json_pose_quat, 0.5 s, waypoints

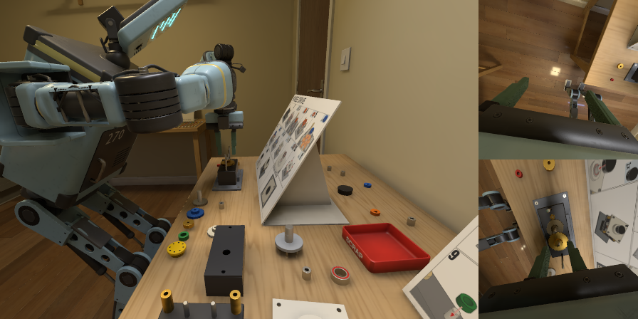R 485 -73 108, 0 0 -100, 100 0 0, 34. L 448 363 247, 0 0 -100, 0 -100 0, 110. Base. Camera 570 -757 297, -6 95 -30, 100 5 -5
{"right": {"position": [0.485, -0.073, 0.108], "rotation": [0.001, -0.707, -0.708, 0.002], "gripper": 0.034}, "left": {"position": [0.448, 0.363, 0.247], "rotation": [0.000, 1.000, 0.000, -0.001], "gripper": 0.110}, "base": [0.000, 0.000, 0.000]}

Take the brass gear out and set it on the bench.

{"right": {"position": [0.486, -0.072, 0.083], "rotation": [0.001, -0.706, -0.708, 0.000]}, "left": {"position": [0.448, 0.363, 0.248]}}
